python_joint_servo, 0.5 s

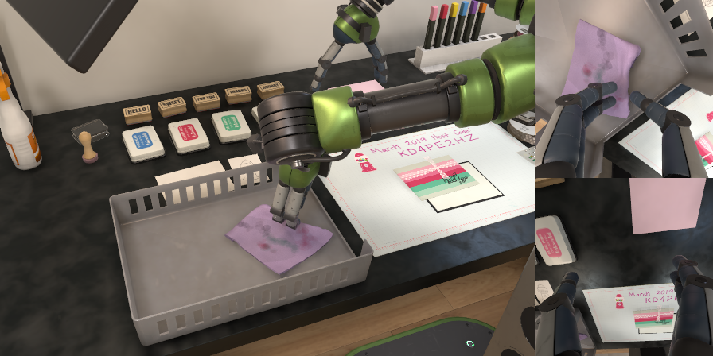R joints -30 12 80 36 -71 115, 482 86 100, 2 2 -100, -2 -100 -2, 126, tips 0 -75 146, 12 74 147, -12 74 147. L joints 72 -34 112 42 -96 57, 207 317 51, 15 3 -99, 69 -72 8, 18, tips 0 17 144, 12 -18 146, -12 -18 146. Torso joints 706. Camera -361 566 623, 73 -26 -63, -34 -94 0
right.servo_j([-0.531, 0.214, 1.388, 0.625, -1.236, 2.015])
right.gripper.move(0.126)
right.move_thumb(0.000, -0.075, 0.146)
right.move_index(0.012, 0.074, 0.147)
right.move_middle(-0.012, 0.074, 0.147)
left.servo_j([1.262, -0.594, 1.950, 0.729, -1.668, 0.986])
left.gripper.move(0.018)
left.move_thumb(0.000, 0.017, 0.144)
left.move_index(0.012, -0.018, 0.146)
left.move_middle(-0.012, -0.018, 0.146)
torso.move(0.706)

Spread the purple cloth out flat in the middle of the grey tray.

right.servo_j([-0.531, 0.213, 1.389, 0.624, -1.236, 2.015])
left.servo_j([1.213, -0.354, 1.770, 0.661, -1.752, 1.144])
left.gripper.move(0.020)
left.move_thumb(0.000, 0.019, 0.146)
